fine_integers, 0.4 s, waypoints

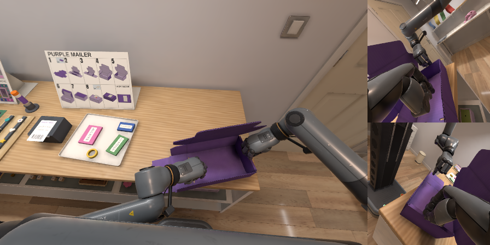R 409 -244 916, 1 0 -100, -26 97 0, 0, tips 15 44 123, 24 51 124, 6 50 124, -13 52 121. L 315 -40 916, 20 -30 -93, -48 80 -36, 0, tips 23 -44 81, 23 -47 124, 6 -44 75, -13 -40 67. Base. Camera 121 7 1504, 59 4 -81, 8 -100 0
40851,-24371,91594,-4093,31084,17,0,1537,4381,12297,2379,5053,12424,560,4960,12362,-1298,5163,12098,31452,-3993,91636,-7951,28725,-5358,0,2333,-4365,8059,2348,-4709,12380,560,-4357,7543,-1311,-4039,6708,0,0,0

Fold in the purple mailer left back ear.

40853,-24596,90692,-3953,31173,-20,0,1930,6027,11596,2280,4161,12009,560,4659,12263,-1340,5177,12098,34673,-4668,93548,-9257,27596,-5666,0,2339,-4412,8049,2363,-4592,12343,560,-4356,7534,-1303,-4040,6699,-5,1,-7
